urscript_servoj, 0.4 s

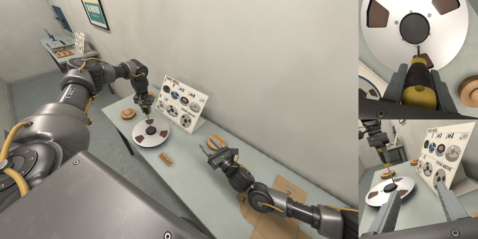R joints 55 21 -109 101 33 -17 -129, 497 96 211, 50 86 -9, 86 -50 0, 55. L joints 91 52 -110 64 -73 9 124, 553 537 185, 0 -1 -100, -35 94 0, 33. Torso joints 874. Base. Head 30 46. Camera 120 40 751, 60 35 -72, 50 -87 0
servoj([0.9544, 0.3664, -1.8990, 1.7697, 0.5717, -0.2882, -2.2432]) # right
rq_move(128) # right
servoj([1.5825, 0.9076, -1.9115, 1.1241, -1.2754, 0.1545, 2.1673]) # left
rq_move(179) # left
set_torso([0.874])
set_base([0.000, 0.000, 0.0000])
set_head([0.5217, 0.8039])

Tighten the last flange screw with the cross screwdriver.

servoj([0.9459, 0.3620, -1.8971, 1.7527, 0.5705, -0.2768, -2.2420]) # right
servoj([1.6310, 0.8910, -2.0534, 1.1535, -1.1819, 0.2100, 1.4654]) # left
rq_move(254) # left
set_torso([0.879])
set_base([0.000, 0.000, 0.0001])
